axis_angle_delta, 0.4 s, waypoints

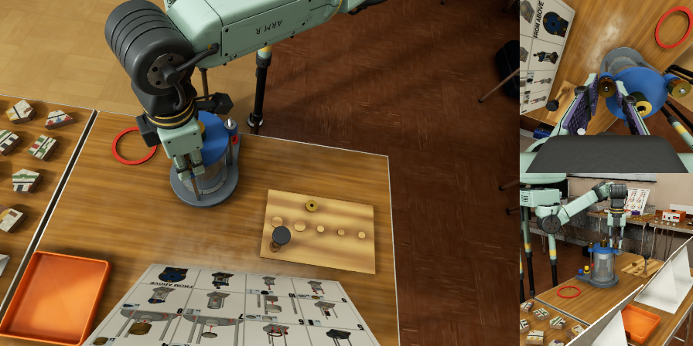R 651 23 986, 0 1 -100, -87 -49 0, 27. Base. Camera 883 133 1457, -43 4 -90, -8 99 8

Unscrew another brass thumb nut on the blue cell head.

position: -0.1 -0.1 0.0; rotation: 0.00 0.00 -1.00 0.5; gripper: 4.2
base: 0.0 0.0 0.0
